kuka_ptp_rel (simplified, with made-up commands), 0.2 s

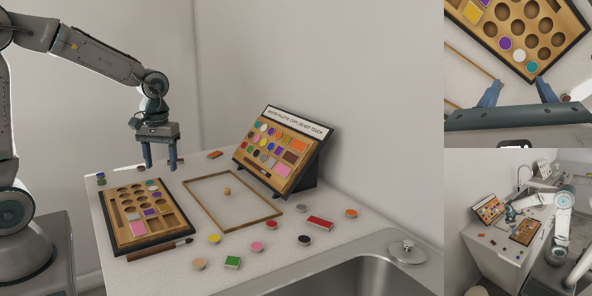R joints -16 4 -12 118 1 59 -42, 437 32 72, 0 0 -100, -73 69 0, 65. Torso joints 430. Base. Camera 248 -816 447, 38 85 -36, 91 -42 -4

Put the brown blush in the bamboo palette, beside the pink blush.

PTP_REL {A1 -1.44, A2 2.96, A3 2.15, A4 -3.37, A5 0.36, A6 0.34, A7 -3.99}
GRIP(69.4)
